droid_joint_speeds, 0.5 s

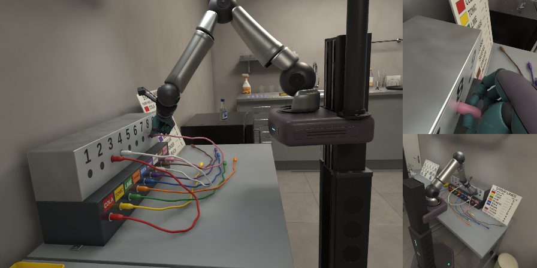R joints 16 44 23 104 93 -55 -5, 595 -109 166, 49 -7 -87, -13 -99 0, 4, tips 17 33 107, 18 59 108, 6 45 63, -10 43 56, -22 42 51. Torso joints 805. Base. Camera 319 1025 416, 7 -97 -21, -100 -6 -7

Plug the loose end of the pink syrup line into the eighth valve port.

[0.00, 0.01, 0.00, 0.00, 0.00, 0.00, 0.00, 0.82, -0.002, -0.021, 0.003, -0.003, 0.026, 0.002, 0.000, 0.001, 0.013, 0.001, -0.002, 0.011, 0.000, -0.003, 0.006, 0.000, 0.000, 0.000, 0.000]
